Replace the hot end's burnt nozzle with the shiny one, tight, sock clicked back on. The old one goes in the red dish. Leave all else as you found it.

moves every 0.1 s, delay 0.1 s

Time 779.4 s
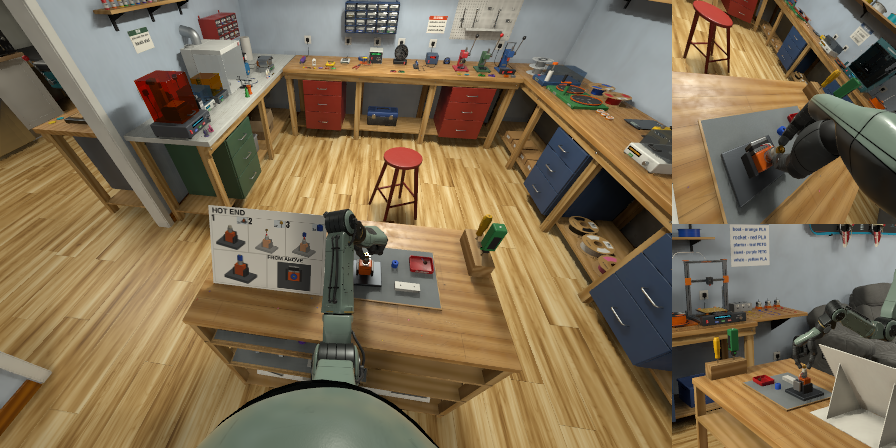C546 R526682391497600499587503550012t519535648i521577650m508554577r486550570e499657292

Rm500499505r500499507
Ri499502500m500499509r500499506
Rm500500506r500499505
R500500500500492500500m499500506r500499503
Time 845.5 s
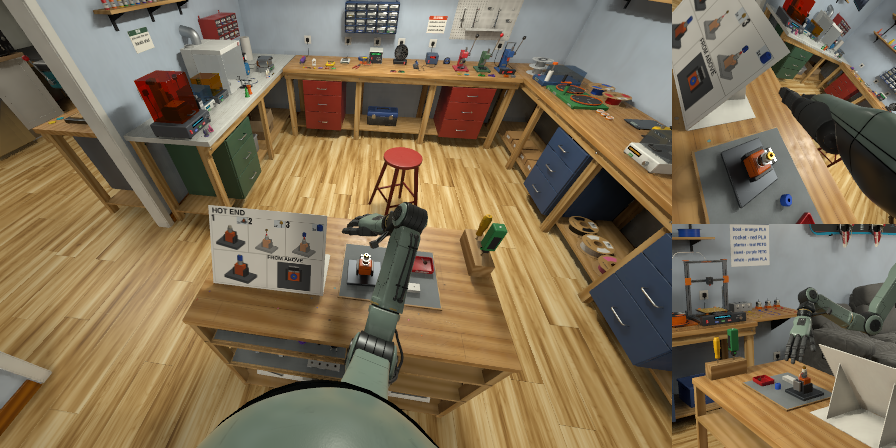C546 R525673392501600498450502587000t572615599i532614642m506639649r479650634e518652294

Rt473473516i497461443m500436427r507413435
Rt481482509r504465439
Rt491492502i500499493
Rt497495502i500501495m500500495r500500492
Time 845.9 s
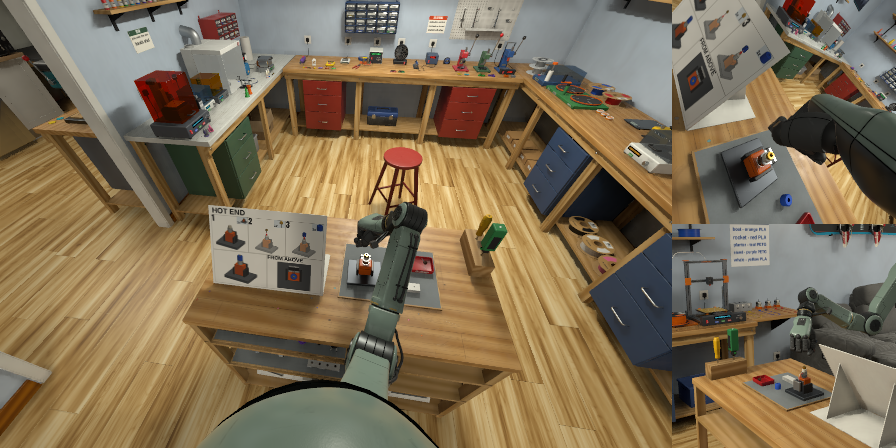C546 R525673392501600498450502587000t546582621i527549581m507548580r487544578e517653294

R499501500500499501500t498497501r500501494
R498505499503497504500i500500498
R496509497507495507500i500500499
R495511496509493508500
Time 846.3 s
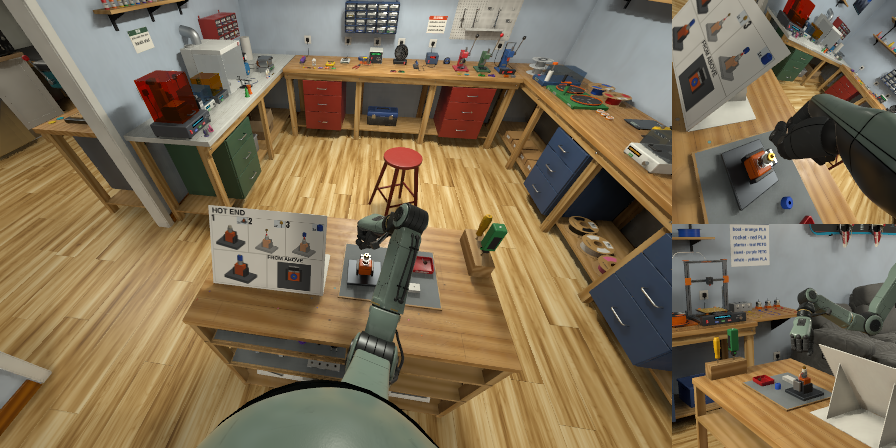C546 R524674392497600501447497585000t545577623i527550578m507548577r487545571e518654292

R495512496509493508500
R495512496508493508500
R494512496508493508500
R495512497509493509500
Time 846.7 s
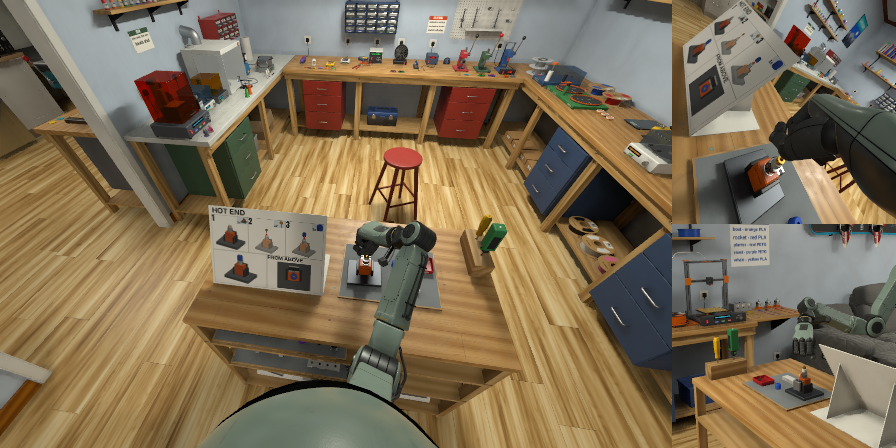C546 R521679391484598513439480577000t545577623i527550577m507548577r487545571e519657286

R495513496509493509500
R495512497509493508500
R496512497508494507500
R497512498505496505500
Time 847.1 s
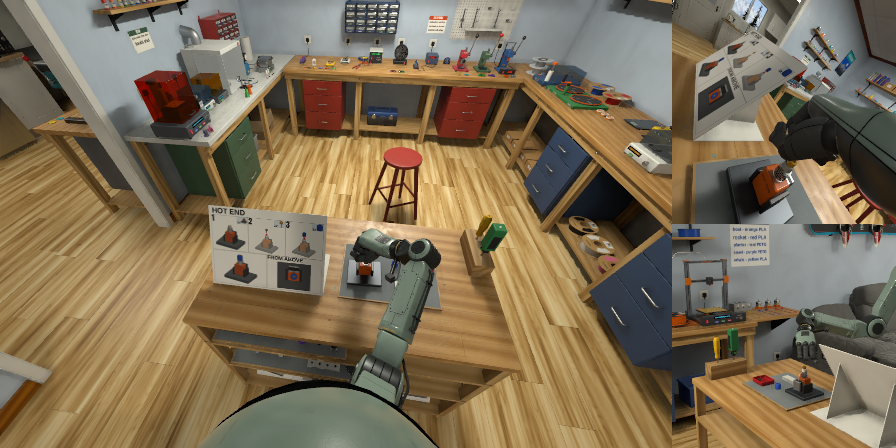C546 R519684389470592524435462566000t545577623i527550577m507548577r487545571e520658283

R499512499
R500511500
R499509500
R499505500
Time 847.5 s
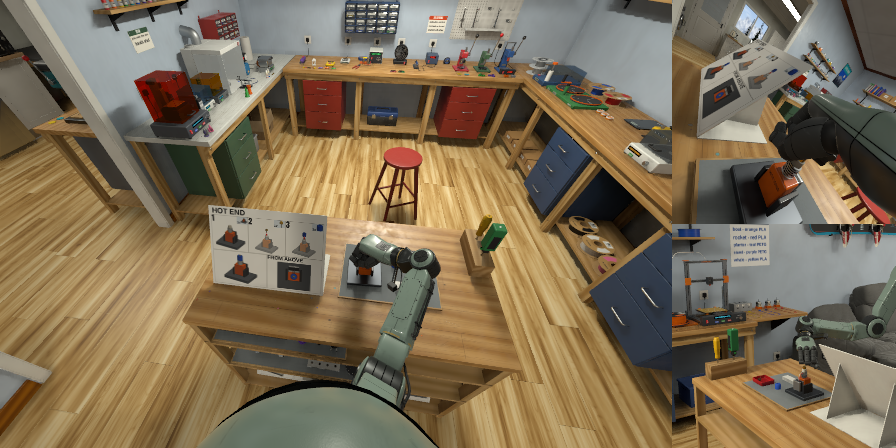C546 R518689389467591526435458563000t545577623i527550577m507548577r487545571e520659282

hold
hold
R500503500
R500508500
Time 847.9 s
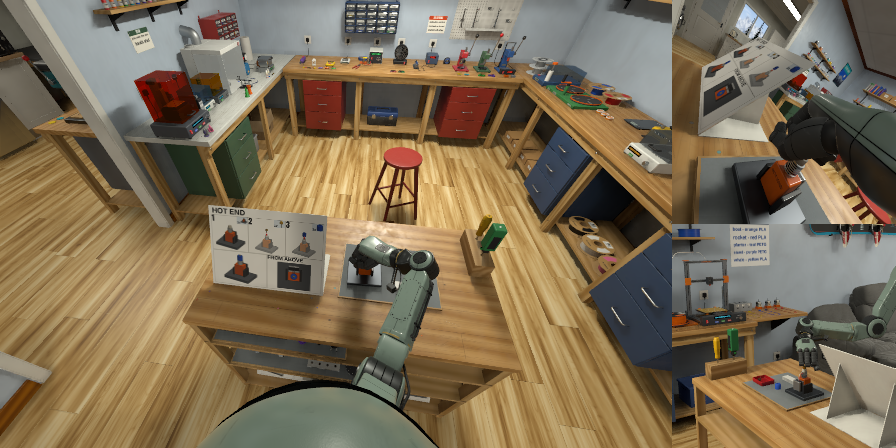C546 R518690389467591526435458564000t545577623i527550577m507548577r487545571e520659282

R500510500
R500513499m500500501
R500518499
R500523499m500499502r499500501
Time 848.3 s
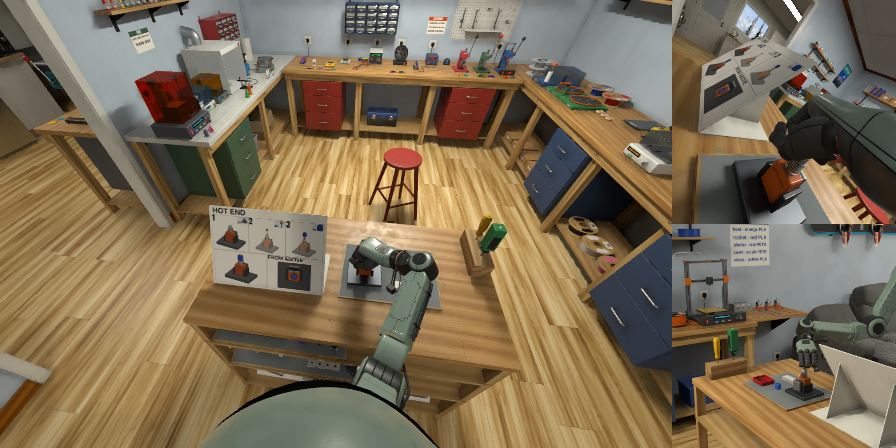C546 R518692390468591527435458563000t545577623i527550577m507549575r487545570e520659283

R500528499
R500531499r500499502
R499531499
R499531499m499496504
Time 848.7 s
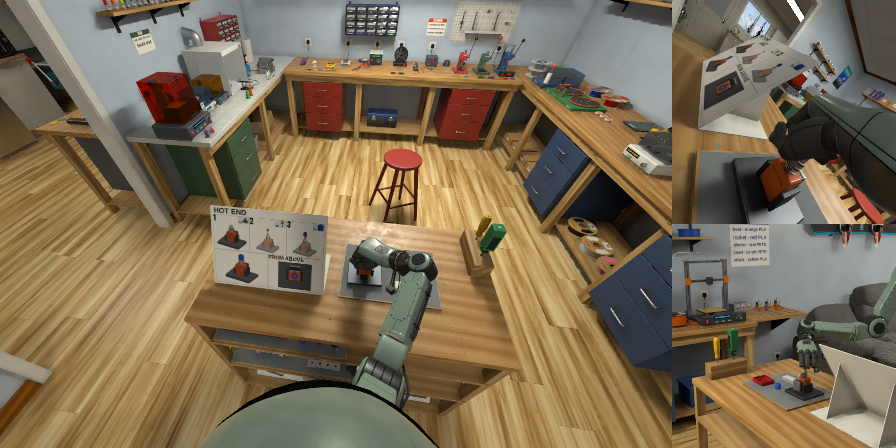C545 R519692392471591529434458562000t545577623i527550577m507551574r486546569e521659285

hold
Rm499496505r500498503
Rm499496505
R499531499495501506500r501498503
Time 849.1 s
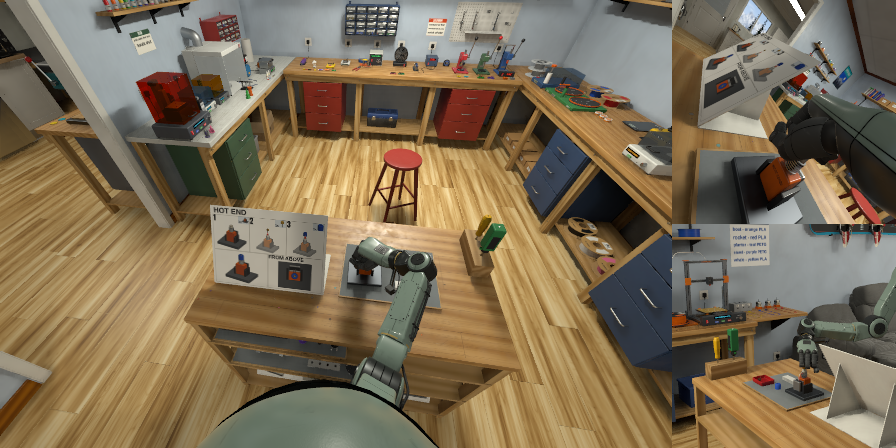C545 R519692392471591530433459562000t545577623i527550577m507550575r486546569e520659284

R498531501495508506500r501498503
R498531502496515506500r501497503
R497531503496518506500m500496505
R498531503496517506500m500496505
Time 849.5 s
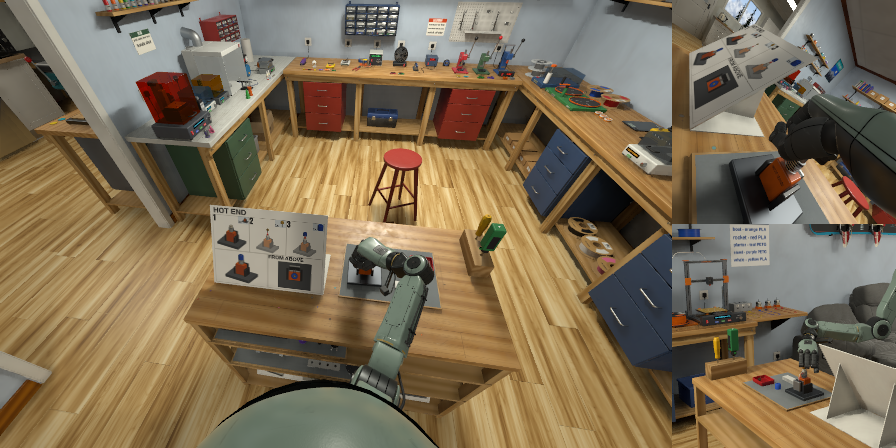C545 R519692393476591534444458572000t545577623i527550577m507549575r487545571e515663277

R498531502497510506500m500496506r501498502
hold
hold
R499532502496508506500
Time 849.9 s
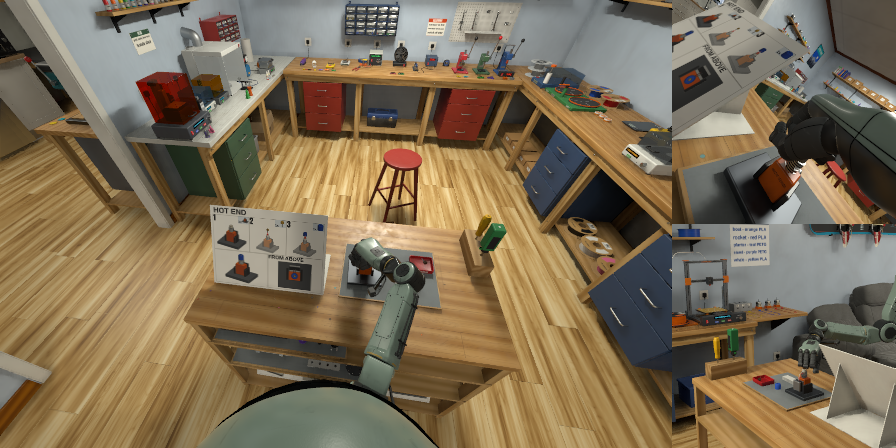C545 R519692393480591537454458578000t545577623i527550577m507547576r487545572e513665274

R498533503496516506500r500499501
R498534504497518506500
R498534504497517506500m500498506r500499500
R499533502497510505500r500499500
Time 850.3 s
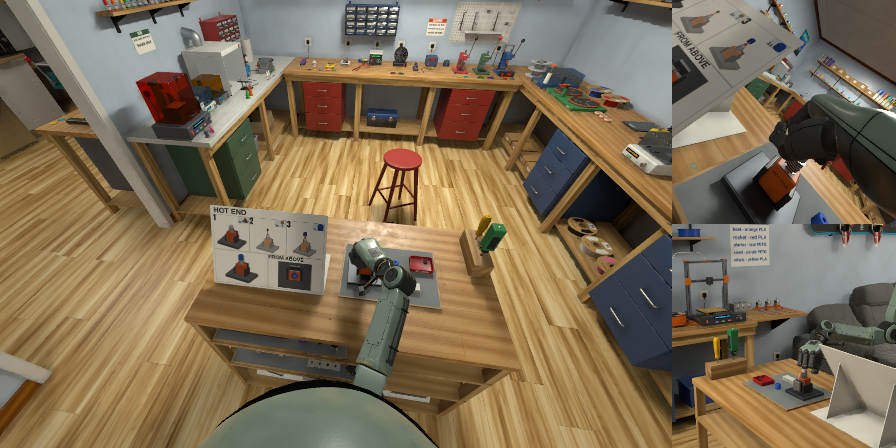C545 R519692395488590541473457586000t545577623i527550577m507547575r487545572e508667268

hold
Rm500499507r500499499
R499533500
R499533500497501506500m499499508r500498499
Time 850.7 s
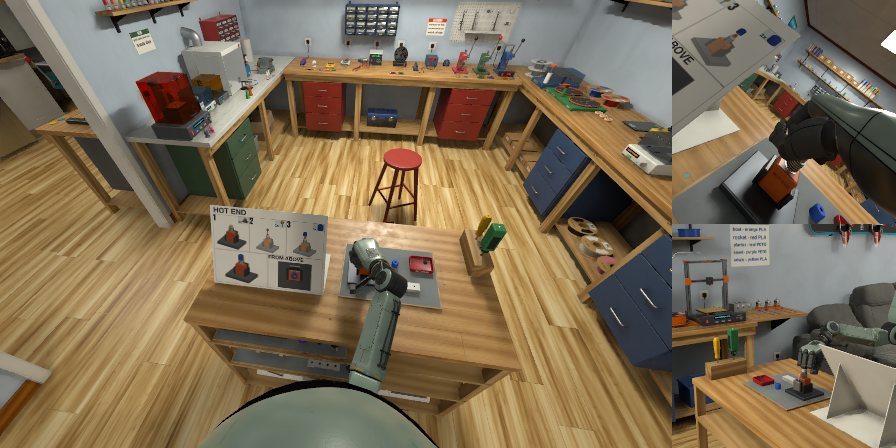C545 R519692395491590542478457588000t545577623i527550577m507547575r487545572e507668267

R499534502497507506500r500498499
R499534504498514506500
R499534504498517506500m499500509r500498499
R499534504498516506500r500498498
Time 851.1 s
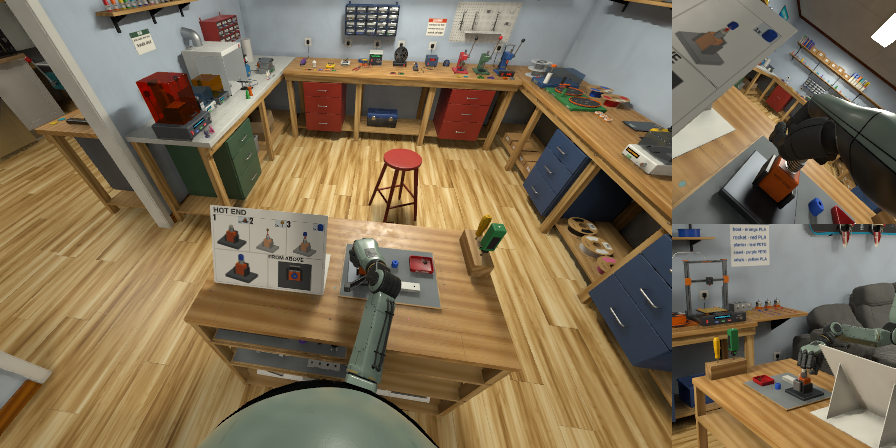C545 R520692397497590543493457590000t545577623i527550577m507547574r487546571e504669264

R499534503498510505500m500500510
hold
Rm500501510
Rm500501511
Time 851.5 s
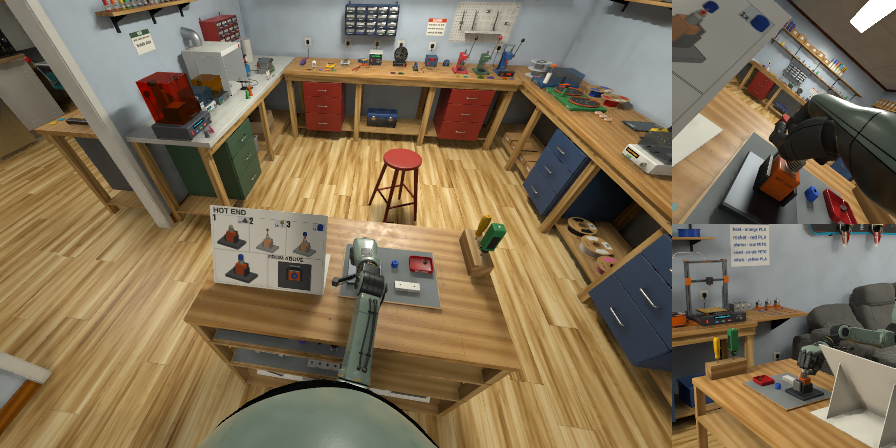C545 R520692397502590543505457590000t545577623i527550577m507547574r486545571e503669263

R499533500
R499527501r500497498
R499519501m499501511
R499510502
R500502503r500500499
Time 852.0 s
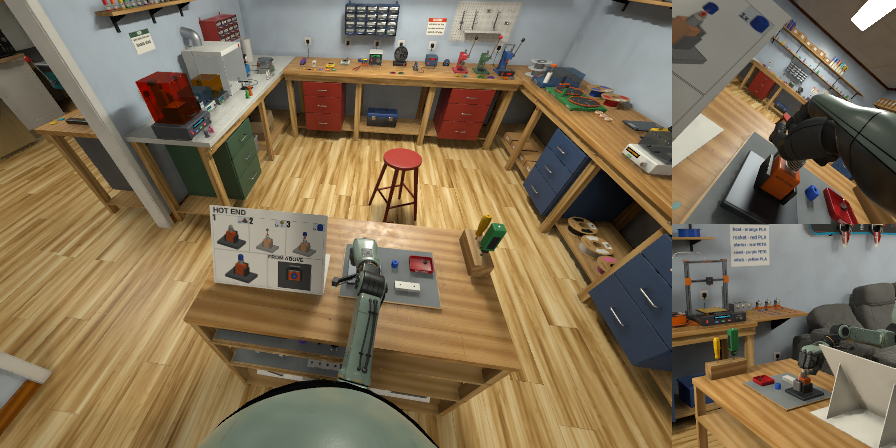C546 R519692396501591542505458591000t545577623i527550577m507548578r487543570e502669261

R500496504
R501491503m500501506r501501499
R501491500500493502500m500501501r500502501
R500494496500485501500m500500494r500502502
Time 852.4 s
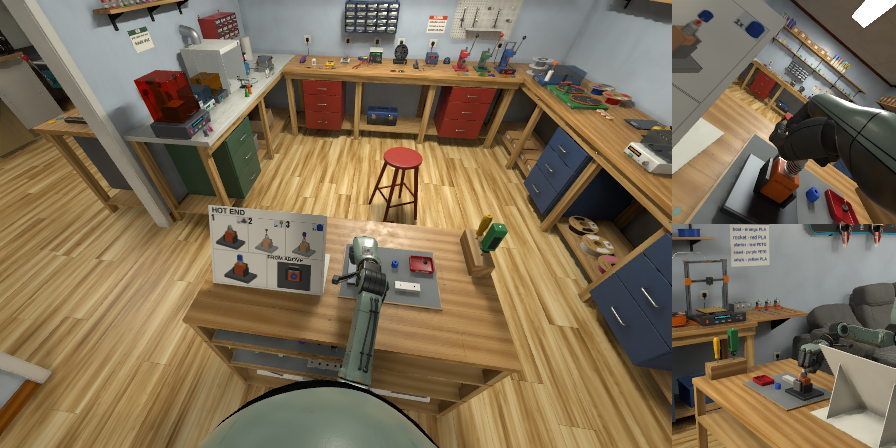C546 R519689395498591541504459591000t545577623i527550577m507548586r487544569e503668261

R499498495500482501500m500500493
R500500496500481501500m500500493
R500500497500481501500
R500500496500481501500
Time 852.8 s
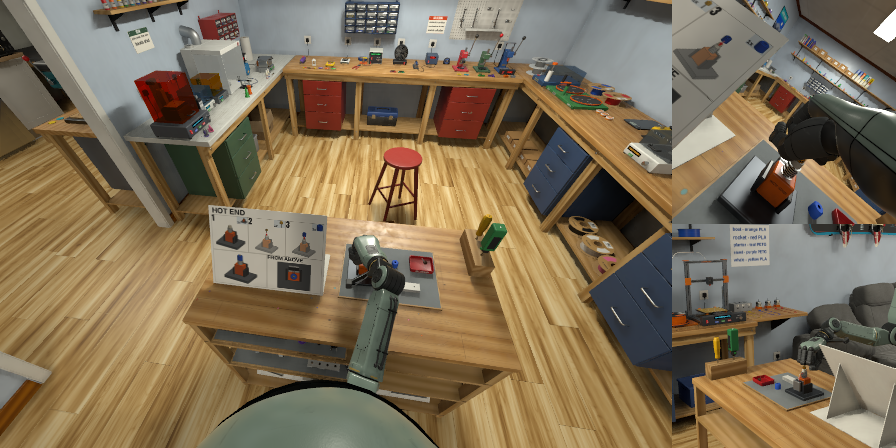C546 R518688393486591539480459589000t545577623i527550577m507549578r487545571e507667266

R501500495500481500500
R501500495500481500500
R501500496500481501500
R502501496499481500500
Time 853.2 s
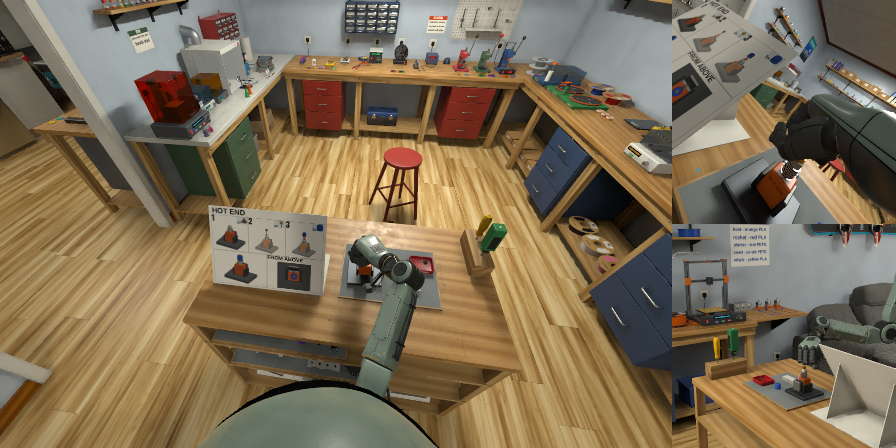C546 R518688391476591535455458579000t545577623i527550577m507549577r487545571e514664274

R502503496499481500500
R502504496499482500500
R502502498499489500500
hold
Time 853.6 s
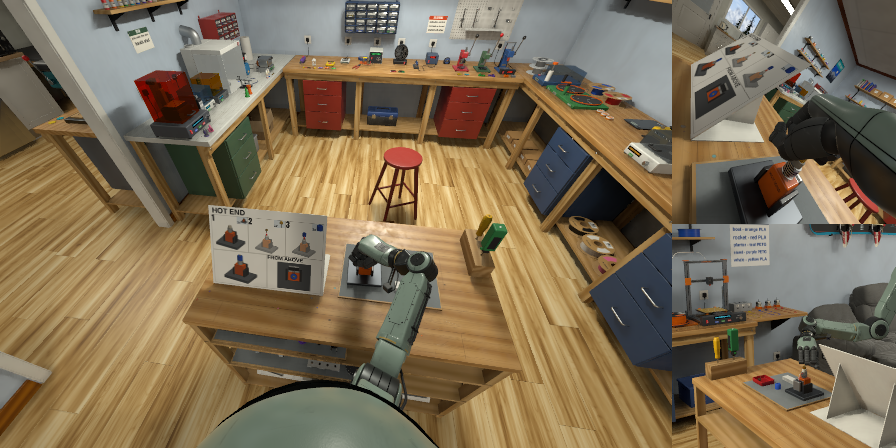C546 R518688389468591527436458564000t545577623i527550577m507549577r487545571e520659282

hold
R499500499500500500500
R499501500
R500506500
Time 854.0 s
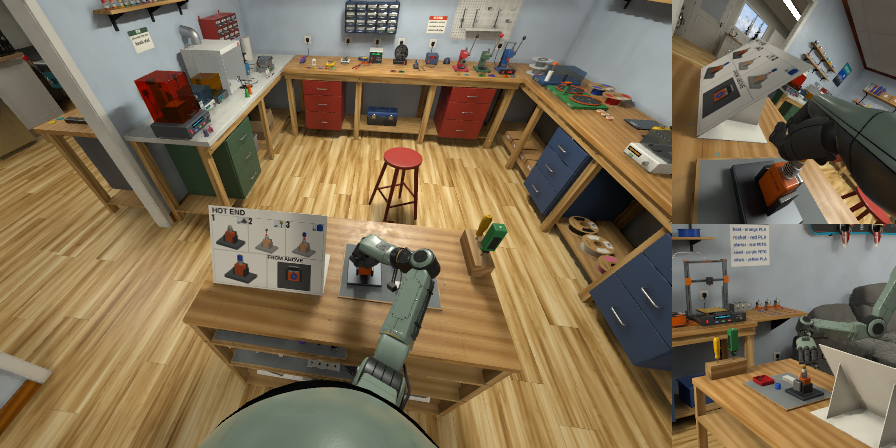C546 R518688389467591526435458564000t545577623i527550577m507549577r487545571e520659282

R501511500
R500513500
R500514500
R500519500m500499501
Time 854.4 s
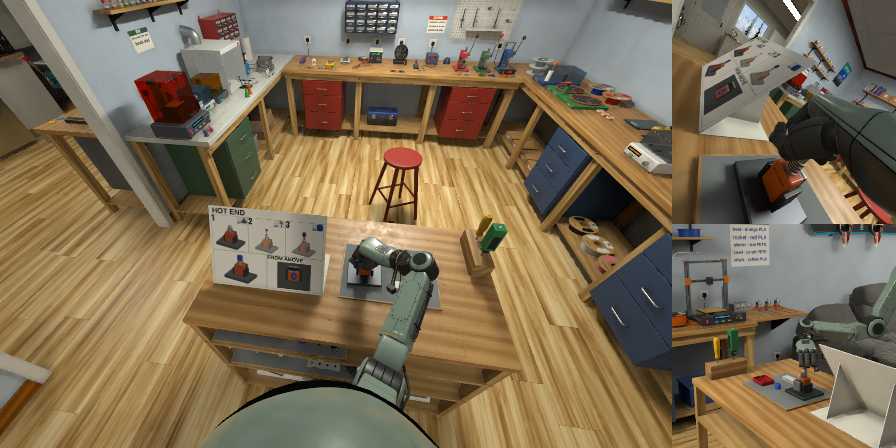C546 R518692390467591527435458563000t545577623i527550577m507549576r487545570e520659283

R500525500
R500530499
R499534499
R498535501496507504500m500498502
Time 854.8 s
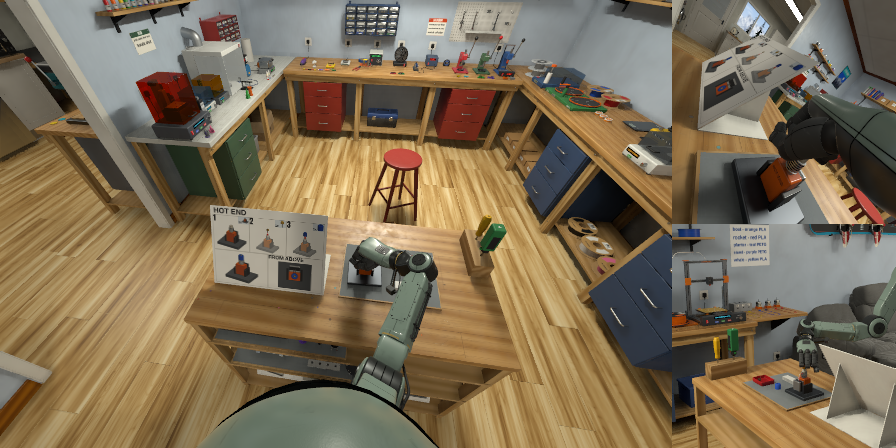C545 R519692392470591530434458562000t545577623i527550577m507551575r486547569e521659284

R497535502495515505500
R497535503495518505500m500497503
R497535503496517506500r500498502
R497535501496511506500
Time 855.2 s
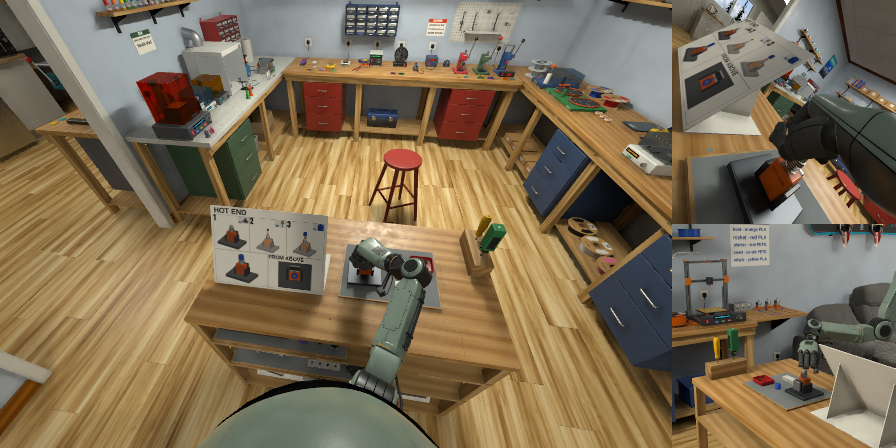C545 R519693393478591536448458575000t545577623i527550577m507551573r486547569e514664276

Rm500496505r501497502
hold
Rm499496506r501497503
R498535499496501506500m499496507r501496503
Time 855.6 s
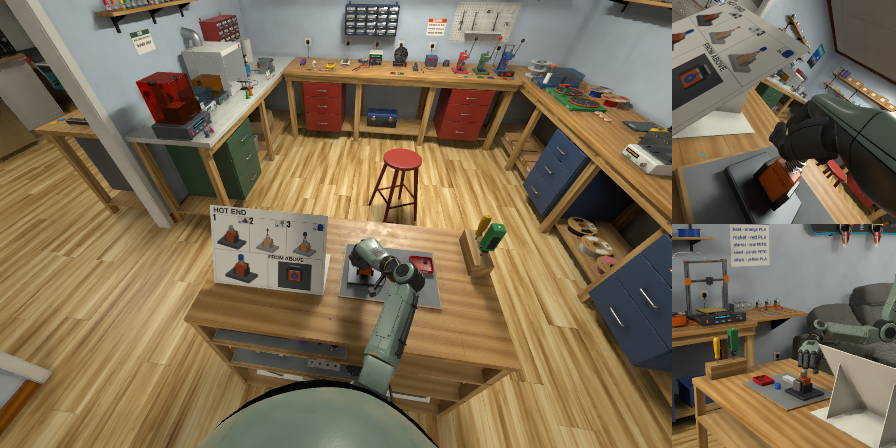C545 R519692394480591537453458578000t545577623i527550577m508550573r487546569e513664275

R498535501496507507500
R497536502497514507500m499496508
R497537503497517506500m499496509r500497502
R497537504497517506500
